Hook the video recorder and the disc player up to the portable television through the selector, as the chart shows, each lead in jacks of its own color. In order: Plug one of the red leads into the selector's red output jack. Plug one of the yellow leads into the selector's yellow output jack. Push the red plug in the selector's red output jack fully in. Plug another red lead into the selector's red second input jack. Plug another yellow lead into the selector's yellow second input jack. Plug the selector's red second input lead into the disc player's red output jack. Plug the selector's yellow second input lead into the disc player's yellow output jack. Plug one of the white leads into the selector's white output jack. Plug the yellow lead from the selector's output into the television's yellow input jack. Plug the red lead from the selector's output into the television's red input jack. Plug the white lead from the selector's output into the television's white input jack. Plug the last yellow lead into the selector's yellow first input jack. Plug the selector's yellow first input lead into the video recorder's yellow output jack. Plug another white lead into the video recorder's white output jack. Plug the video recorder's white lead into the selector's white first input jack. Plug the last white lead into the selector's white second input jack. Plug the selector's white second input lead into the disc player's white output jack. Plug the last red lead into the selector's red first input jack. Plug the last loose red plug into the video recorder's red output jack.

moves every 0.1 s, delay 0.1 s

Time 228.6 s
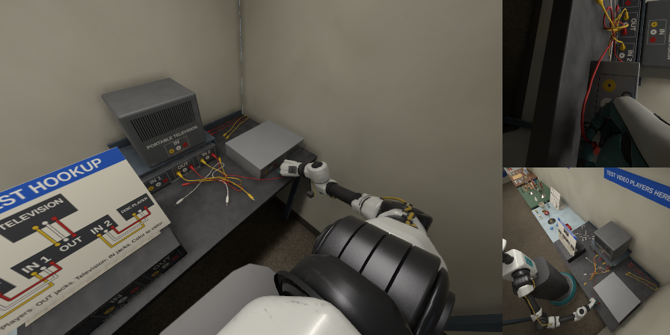C546 R546662400504568573400502503000t517538605i520552606m507545563r489542556l478542551e591598296 E462545

R499501496494483499500t502509496i501492496r500501499
R501501494493483499500t502511495i501491495
R503502491493483499500t502507497i500494497l500500499
R504502491493483499500t501506498
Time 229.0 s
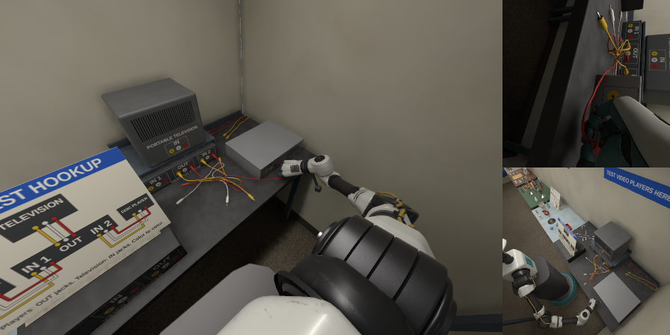C546 R545664398489573567402504479000t517539605i522552607m507545563r490543556l478542551e587600301 E462545

R504502491494484498500t501504498i499495498
R503502492495484498500t502506497i501494497
R500503494497484499500t502505498
R497504496498486500500t502507497
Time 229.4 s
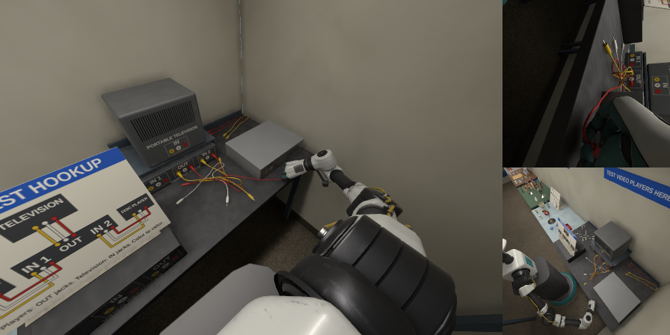C546 R546666395476579557410503457000t516538606i520553608m507545563r490543555l478542550e581601307 E462545

R495503496498489501500t502505498i500495497
R495501495498492501500i499495497
R496499496499495501500
R497498497500498500500
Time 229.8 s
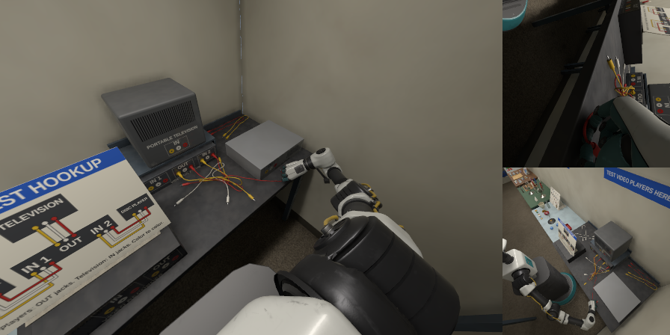C546 R545668393466580550418501443000t517538606i520553608m507545563r490543555l478542550e573602313 E462545

R499497498
hold
hold
hold
